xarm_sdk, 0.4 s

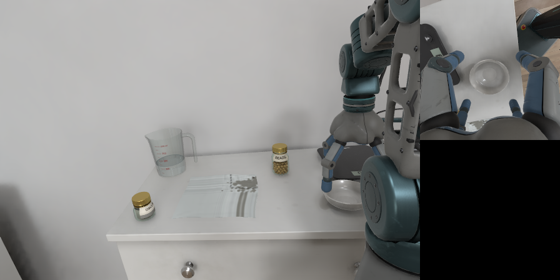R 268 -354 81, 0 1 -100, 26 97 1, 143, tips 0 -81 158, 81 0 158, 0 81 158, -81 0 158. Camera 5 216 418, 77 -53 -35, -60 -79 -13
arm.set_servo_cartesian([268.4, -353.6, 81.4, 179.5, -0.2, 165.1])
arm.set_gripper_position(760)
arm.move_thumb(0.0, -81.1, 157.9)
arm.move_index(81.4, 0.0, 157.9)
arm.move_middle(0.0, 81.3, 157.6)
arm.move_ring(-81.3, 0.0, 157.6)

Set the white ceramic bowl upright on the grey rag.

arm.set_servo_cartesian([269.6, -354.1, 77.1, 179.9, 0.0, 165.2])
arm.set_gripper_position(761)
arm.move_thumb(0.0, -81.3, 157.8)
arm.move_index(81.7, 0.0, 157.8)
arm.move_middle(0.0, 81.8, 157.8)
arm.move_ring(-81.8, 0.0, 157.8)
